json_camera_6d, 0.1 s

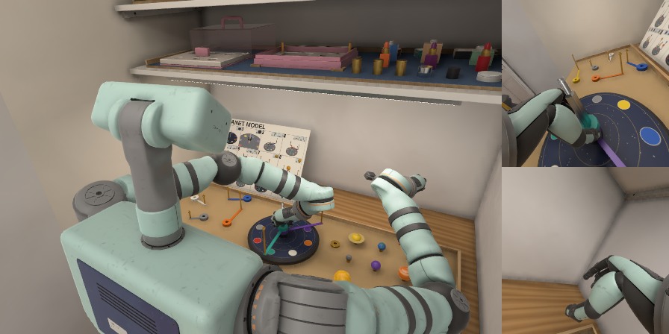R 470 79 925, 28 51 81, 85 -53 4, 35, tips 13 6 104, 13 71 105, 5 37 62. L 105 192 1037, 3 61 79, 100 -5 -1, 16, tips 14 -19 104, 12 -58 105, 5 -37 53. Base. Camera 737, -6 -88 -48
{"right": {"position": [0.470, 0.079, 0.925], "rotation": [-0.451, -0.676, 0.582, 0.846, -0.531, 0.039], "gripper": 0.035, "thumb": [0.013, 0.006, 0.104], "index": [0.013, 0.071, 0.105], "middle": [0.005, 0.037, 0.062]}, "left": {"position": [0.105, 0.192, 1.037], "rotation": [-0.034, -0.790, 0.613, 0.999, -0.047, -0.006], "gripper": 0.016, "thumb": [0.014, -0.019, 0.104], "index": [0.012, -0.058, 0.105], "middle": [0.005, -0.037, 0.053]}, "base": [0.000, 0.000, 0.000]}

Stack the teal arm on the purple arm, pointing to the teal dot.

{"right": {"position": [0.470, 0.079, 0.925], "rotation": [-0.451, -0.676, 0.583, 0.846, -0.532, 0.039], "gripper": 0.035, "thumb": [0.013, 0.006, 0.104], "index": [0.013, 0.072, 0.105], "middle": [0.005, 0.037, 0.062]}, "left": {"position": [0.105, 0.192, 1.036], "rotation": [-0.035, -0.790, 0.613, 0.999, -0.048, -0.005], "gripper": 0.002, "thumb": [0.014, -0.018, 0.104], "index": [0.012, -0.059, 0.105], "middle": [0.005, -0.036, 0.053]}, "base": [0.000, 0.000, 0.000]}
